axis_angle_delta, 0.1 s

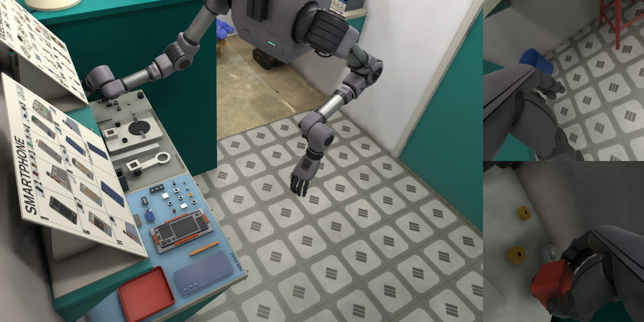R 578 -582 910, 7 -52 -85, 97 -16 18, 43, tips 14 18 124, 23 76 125, 5 76 125, -11 40 61, -27 37 56. L 83 305 826, -33 10 -94, -94 8 34, 96, tips 15 12 123, 26 -105 124, 5 -106 125, -16 -106 122, -40 -102 103. Base. Camera 899 721 1857, -50 -46 -73, -72 69 5

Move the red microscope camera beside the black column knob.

right position: -4.0 1.7 1.1; rotation: 0.45 0.83 -0.33 1.5; gripper: 2.8; thumb: 0.3 3.2 -0.9; index: -0.1 -1.6 -0.4; middle: 0.0 -1.6 -0.5; ring: 0.0 0.1 -0.3; little: 0.0 0.0 -0.2
left position: 0.0 0.0 0.0
base: 0.0 0.0 0.0
